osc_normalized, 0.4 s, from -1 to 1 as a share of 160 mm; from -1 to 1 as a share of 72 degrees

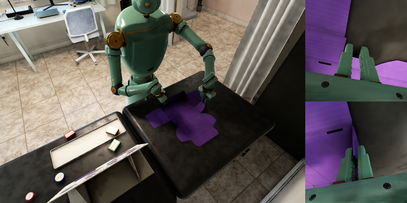R 455 -80 708, 1 37 -93, -100 2 0, 7. L 610 160 712, 0 5 -100, 100 3 1, 13. Base. Camera 1068 -556 1578, -57 35 -74, 54 84 -2

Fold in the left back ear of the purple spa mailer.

[0.000, 0.000, 0.000, 0.000, 0.000, 0.000, 0.92, 0.007, -0.280, 0.052, -0.020, 0.002, 0.001, 0.75, -0.001, -0.001, -0.001]
